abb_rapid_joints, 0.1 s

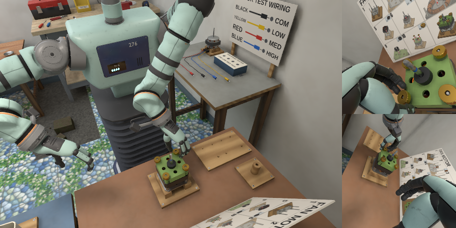R joints 42 86 -27 121 122 -70 3, 423 -253 212, 0 0 -100, 50 86 0, 65, tips 12 1 104, 20 78 105, 5 79 105. L joints 131 19 -124 109 105 -73 169, 442 31 124, 0 0 -100, -81 -58 0, 27, tips 13 -20 105, 20 -59 105, 5 -60 105. Torso joints 245. Base. Camera 833 -146 664, -69 30 -66, 43 90 -5
T_ROB_R: MoveAbsJ [41.8,85.8,-26.6,121.4,121.6,-70.2,3.0], vmax, fine, tool0;
T_ROB_R: g_MoveTo 64.7;
T_ROB_R: Set_thumb [12.2,1.1,103.9];
T_ROB_R: Set_index [20.2,78.3,105.3];
T_ROB_R: Set_middle [5.0,78.5,104.9];
T_ROB_L: MoveAbsJ [130.6,18.8,-124.5,109.4,105.0,-73.4,168.6], vmax, fine, tool0;
T_ROB_L: g_MoveTo 27.4;
T_ROB_L: Set_thumb [12.8,-19.5,104.6];
T_ROB_L: Set_index [20.4,-59.4,105.3];
T_ROB_L: Set_middle [5.0,-59.7,105.4];
Set_torso [244.6];
Set_base [0.0,0.0,0.0];

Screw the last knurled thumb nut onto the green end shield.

T_ROB_R: g_MoveTo 64.8;
T_ROB_R: Set_thumb [12.2,1.0,103.9];
T_ROB_R: Set_index [20.2,78.8,105.3];
T_ROB_R: Set_middle [5.0,78.4,104.9];
T_ROB_L: g_MoveTo 16.7;
T_ROB_L: Set_thumb [12.8,-25.5,104.6];
T_ROB_L: Set_index [20.4,-54.4,105.3];
T_ROB_L: Set_middle [5.0,-54.7,105.4];
